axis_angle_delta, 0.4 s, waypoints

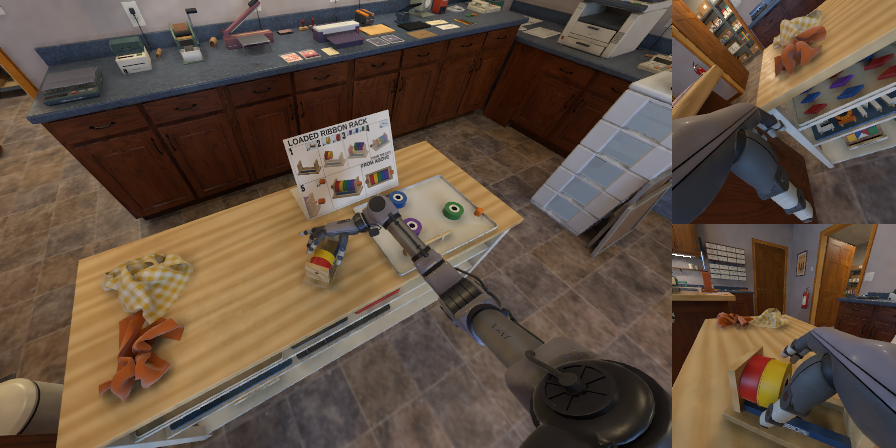R 539 -298 66, -13 61 -78, 82 50 26, 83, tips 16 2 127, 25 100 126, 5 101 126, -20 145 98, -42 113 95. L 352 400 25, 0 0 -100, -100 0 0, 96, tips 15 12 123, 26 -105 124, 5 -106 125, -16 -106 122, -40 -102 103. Base. Head -42 52. Camera 216 -50 746, 46 -41 -79, -67 -74 0

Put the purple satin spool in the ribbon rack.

right position: 0.0 0.0 0.0; gripper: 9.4; thumb: -0.1 -0.9 -0.2; index: 0.0 0.5 -0.1; middle: 0.0 0.0 -0.1; ring: 0.0 0.2 -0.3; little: -0.1 0.4 -0.3
left position: 0.0 0.0 0.0
base: 0.0 0.0 0.0
